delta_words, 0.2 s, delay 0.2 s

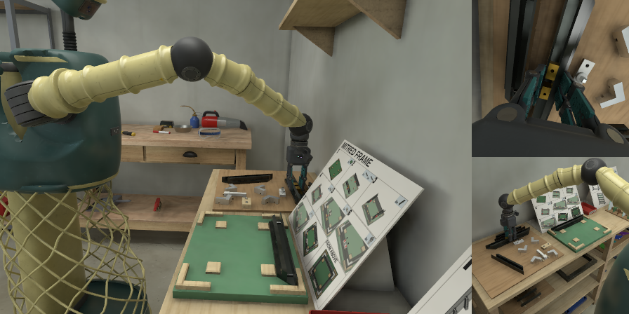R 240 389 1107, 0 100 0, -100 0 0, 29. Camera 1294, 1 25 97, 100 -3 0

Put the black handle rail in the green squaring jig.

R left 44 up 56 near 20 cw 7 close 9
